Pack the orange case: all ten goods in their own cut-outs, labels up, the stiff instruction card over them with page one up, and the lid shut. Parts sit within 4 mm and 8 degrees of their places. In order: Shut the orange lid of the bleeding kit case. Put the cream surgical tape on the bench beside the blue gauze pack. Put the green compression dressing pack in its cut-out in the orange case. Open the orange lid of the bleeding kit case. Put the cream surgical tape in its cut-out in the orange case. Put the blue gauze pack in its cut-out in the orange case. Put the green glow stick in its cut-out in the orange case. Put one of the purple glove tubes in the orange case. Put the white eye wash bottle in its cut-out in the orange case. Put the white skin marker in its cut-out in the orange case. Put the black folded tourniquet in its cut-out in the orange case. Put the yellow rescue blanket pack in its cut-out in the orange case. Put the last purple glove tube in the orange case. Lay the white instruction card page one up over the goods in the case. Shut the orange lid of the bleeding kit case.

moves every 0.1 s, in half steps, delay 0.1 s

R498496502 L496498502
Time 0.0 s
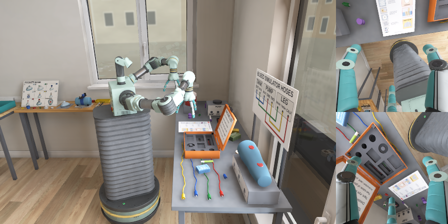C521 R530638616500600500468500595142t500418647i571541647m429541647e494606562 L508624709500600500532500405142t500582647i571459647m429459647e465575764

R498492502 L498494502
R498484502e504488502 L498484502e502488496
R496468502e502472502 L498470502e502474496
R496452502e502456502 L496452502e502458496
R496438502e504446504 L496440502e500448496
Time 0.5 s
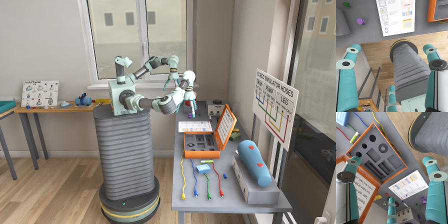C521 R531635616500600500468500595142t500418647i571541647m429541647e494602562 L508621709500600500532500405142t500582647i571459647m429459647e464571764

R496436502e504444504 L496436502e500444496
R498438502e504444504 L496440502e502446496
R498444502e504446502 L496444502e502448496
R498446502e504448502 L498446502e502450496
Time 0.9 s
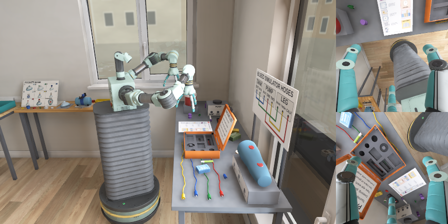C521 R530625616500600500468500595142t500418647i571541647m429541647e494593563 L508611709500600500532500405142t500582647i571459647m429459647e464561763

R498444502e504448502 L498444502e502450496
R496444502e504448502 L498444502e502450496
R496444502e504448502 L496446502e504450496
R496444502e504448502 L496446502e504448498
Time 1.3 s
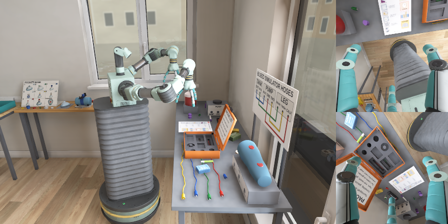C521 R530615616500600500468500595142t500418647i571541647m429541647e494584563 L508601709500600500532500405142t500582647i571459647m429459647e464552763

R498442500e504446502 L496444502e504446498
R498440500e504444502 L496440502e504444498
R498444502e502446502 L496444502e504448498
R496456502e502454500 L496456502e506456501
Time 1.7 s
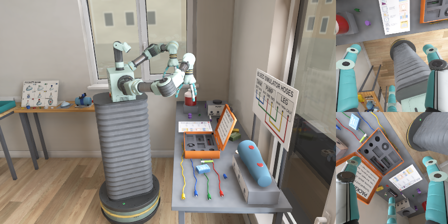C521 R531607615500600500468500595142t500418647i571541647m429541647e494575563 L508593709500600500532500405142t500582647i571459647m429459647e464543763

R496472502 L496472502e506472499
hold
hold
hold
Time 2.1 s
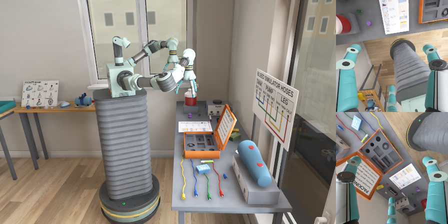C521 R530603616500600500468500595142t500418647i571541647m429541647e494571562 L508589709500600500532500405142t500582647i571459647m429459647e465539764

hold
hold
hold
B504498498
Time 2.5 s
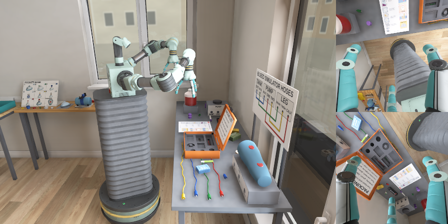C521 R530603615500600500468500595142t500418647i571541647m429541647e494571562 L508588709500600500532500405142t500582647i571459647m429459647e465539764

B513493493
B524486486
L510502497 B534480480
B541477476
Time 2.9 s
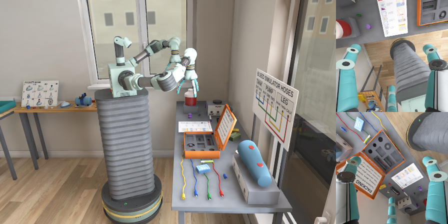C521 R539602608500600500472500596142t500418647i571541647m429541647e500571557 L521588702500600500528500404142t500582647i571459647m429459647e478539759

B542476475
B538478477
B531483482
B520489488
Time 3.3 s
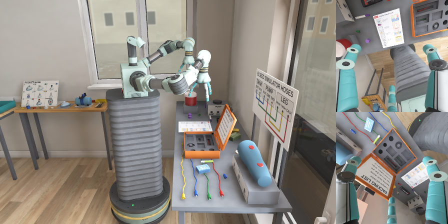C521 R554604595499600501478499598142t500418647i571541647m429541647e509571547 L542589690499600501522501402142t500582647i571459647m429459647e501539751

hold
hold
hold
hold
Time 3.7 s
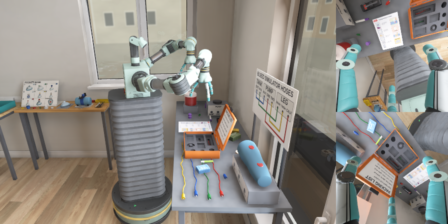C521 R552602595500600500479500598142t500418647i571541647m429541647e510571546 L539588690500600500521500402142t500582647i571459647m429459647e503539750

hold
hold
hold
hold
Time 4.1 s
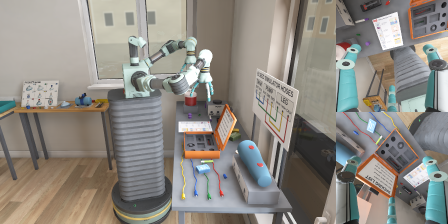C521 R554603594499600500479499598142t500418647i571541647m429541647e511571546 L542589689499600500521501402142t500582647i571459647m429459647e504539749

hold
hold
hold
hold
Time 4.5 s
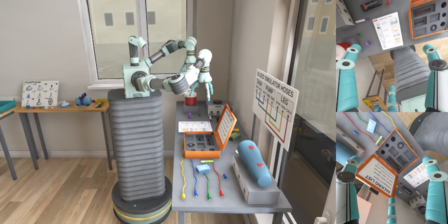C521 R553603595500600500479500598142t500418647i571541647m429541647e511571546 L541588690500600500521500402142t500582647i571459647m429459647e504539749

hold
R504500496499492494500
R509504495495484489500e494498495
R515508490494474481500e489500491
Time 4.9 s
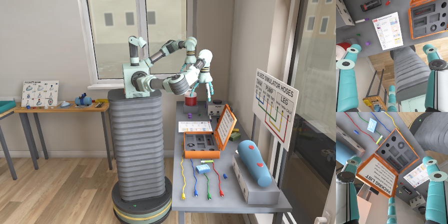C521 R555604594503600499474502596142t500418647i571541647m429541647e510571545 L541588690500600500521500402142t500582647i571459647m429459647e504539749

R521512488492468477500e485500488
R524514485493464475500e485514486
R526516485491462473500e484520484
R528518483491462473500e480522482
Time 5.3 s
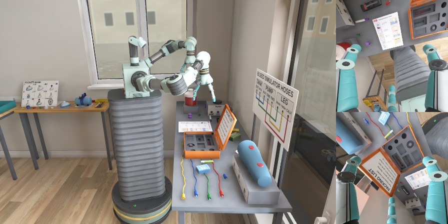C521 R559606592516599497458509590142t500418647i571541647m429541647e507572543 L541588690500600500521500402142t500582647i571459647m429459647e504539749

R530518483491460471500
R528518483491460471500
R528516483491460471500
R528516483491460471500
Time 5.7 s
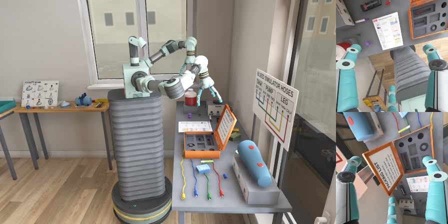C521 R565609589532595498441522577142t500418647i571541647m429541647e502576539 L541588690500600500521500402142t500582647i571459647m429459647e504539749

R528516483491460473500
R528518483491460473500
R530516483491462471500
R530516483491462471500
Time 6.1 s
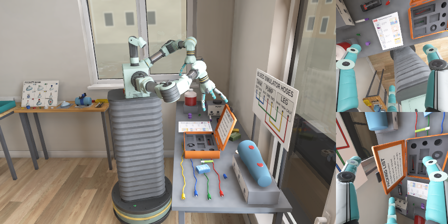C521 R571613586547588502429536561142t500418647i571541647m429541647e496579535 L541588690500600500521500402142t500582647i571459647m429459647e504539749

R528516483491462471500
R526518483491460471500
R526520483491460471500
R528518481491460471500
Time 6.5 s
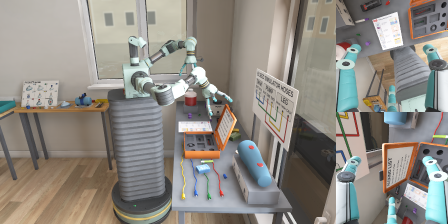C521 R576616583559580510425551542142t500418647i571541647m429541647e489582531 L541588690500600500521500402142t500582647i571459647m429459647e504539749

R528518481491460471500
R530516481491460471500
R530516481491460471500
R530516481491462471500
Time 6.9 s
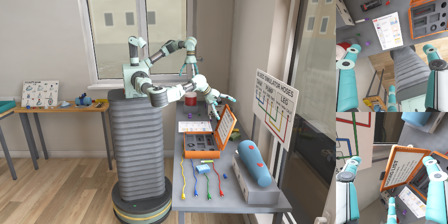C521 R582619580568570521426564521142t500418647i571541647m429541647e483583529 L541588690500600500521500402142t500582647i571459647m429459647e504539749

R528516481491460473500
R528516481491460473500
R530516479491460471500
R530516479491462471500
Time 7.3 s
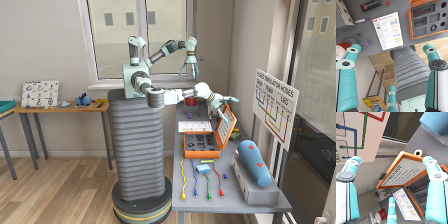C521 R587622577571561534435576502142t500418647i571541647m429541647e480584528 L541588690500600500521500402142t500582647i571459647m429459647e504539749

R530516479491462471500
R530516479491462473500
R530516479491462473500
R532514481491464473500
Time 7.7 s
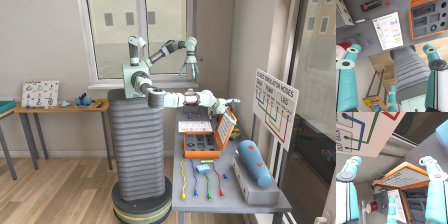C521 R593626574571552547448584485142t500418647i571541647m429541647e482586529 L541588690500600500521500402142t500582647i571459647m429459647e504539749

R532514481493464473500
R528512487493468475500
R519508490494474479500
R511502495496482485500
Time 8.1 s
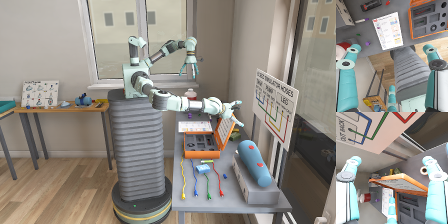C521 R598628571568545559464589473142t500418647i571541647m429541647e488589531 L541588690500600500521500402142t500582647i571459647m429459647e504539749

hold
hold
hold
hold
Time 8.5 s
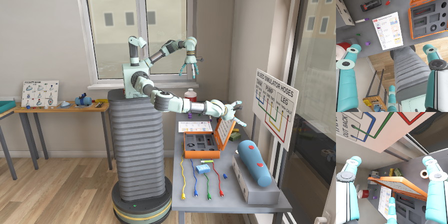C521 R599628570567543561469590471142t500418647i571541647m429541647e489590532 L541588690500600500521500402142t500582647i571459647m429459647e504539749

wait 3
R496494504
hold
R494492503
R496494504
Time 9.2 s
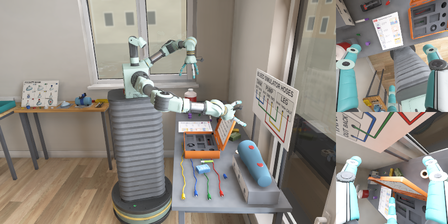C521 R599628571567543561468590471142t500418647i571541647m429541647e489590531 L541588690500600500521500402142t500582647i571459647m429459647e504539749

hold
hold
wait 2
Re506514505
hold
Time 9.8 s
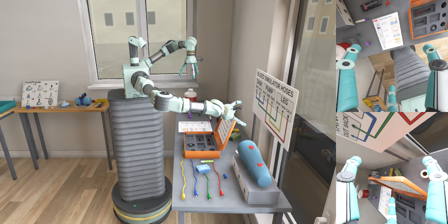C521 R599628571567543561469590471142t500418647i571541647m429541647e489590531 L541588690500600500521500402142t500582647i571459647m429459647e504539749

Re504524504
hold
Re504526504
Re503532506
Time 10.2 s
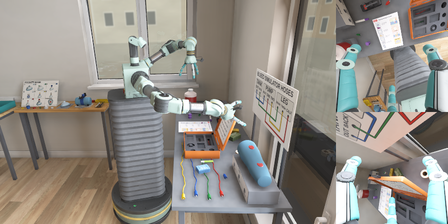C521 R599628571567543561468590471142t500418647i571541647m429541647e489593532 L541588690500600500521500402142t500582647i571459647m429459647e504539749

hold
Re505532507
Re503532506
Re503540508
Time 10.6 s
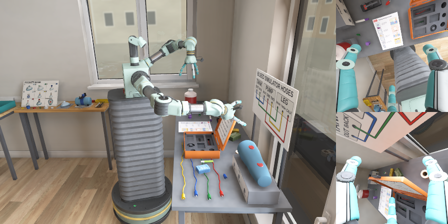C521 R599628571567543561468590471142t500418647i571541647m429541647e488597532 L541588690500600500521500402142t500582647i571459647m429459647e504539749

Re505542511
Re505544513
Re506548515
Re506550517
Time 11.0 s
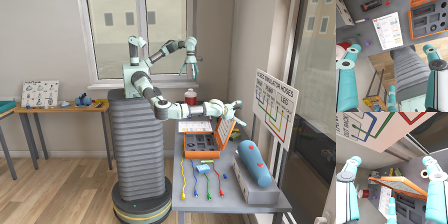C521 R599628571567543561468590471142t500418647i571541647m429541647e488603533 L541588690500600500521500402142t500582647i571459647m429459647e504539749

Re508552519
Re510554521
Re511556525
Re515556528
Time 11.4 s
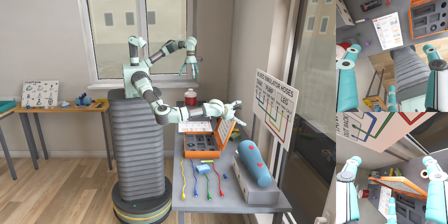C521 R599628571567543561468590471142t500418647i571541647m429541647e489612536 L541588690500600500521500402142t500582647i571459647m429459647e504539749

R498502504e517552530
R503516506
R509532513
R515542524500500498500
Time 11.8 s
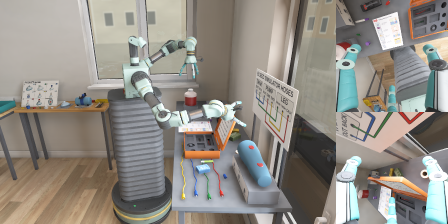C521 R600631572567543561469590471142t500418647i571541647m429541647e491619540 L541588690500600500521500402142t500582647i571459647m429459647e504539749

R516544536
R512532552
R507518561
R503506565
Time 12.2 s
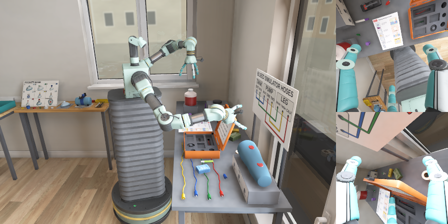C521 R602637578567542561469591471142t500418647i571541647m429541647e493624544 L541588690500600500521500402142t500582647i571459647m429459647e504539749

R494498556
R478486538
R459476522
R445470508
